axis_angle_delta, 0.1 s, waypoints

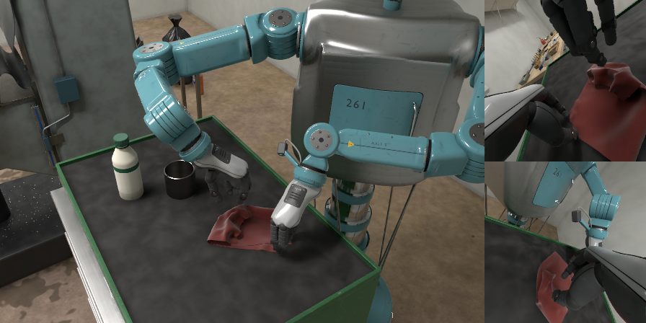R 408 -278 78, 0 0 -100, -14 99 0, 15, tips 15 26 124, 15 68 125, 6 44 74. L 444 -154 15, 0 0 -100, -95 32 0, 14, tips 15 -26 124, 15 -66 126, 6 -44 74. Camera 1059 -100 687, -78 -18 -61, -23 97 0

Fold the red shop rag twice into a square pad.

right position: 0.0 0.0 0.1; gripper: 1.5; thumb: 0.0 0.1 0.0; index: 0.0 0.0 0.0; middle: 0.0 0.0 0.0
left position: 0.6 -0.1 -0.1; rotation: 0.00 -0.01 -1.00 4.2; gripper: 0.4; thumb: 0.0 -0.6 0.0; index: 0.1 0.9 0.0; middle: 0.0 0.0 0.0
